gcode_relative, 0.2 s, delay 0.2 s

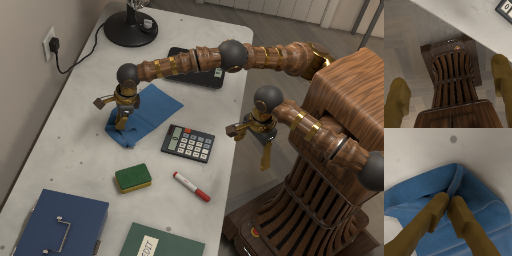R 630 -436 769, 13 -4 -99, -39 -92 -1, 1. L 426 -62 919, 0 0 -100, 0 -100 0, 100. Camera 1096 444 1965, -42 -48 -77, -82 56 10

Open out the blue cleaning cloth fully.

T1 G91 G1 X6.5 Y-5.1 Z30.6 A-1.0 B-3.0 C0.0 S0.0
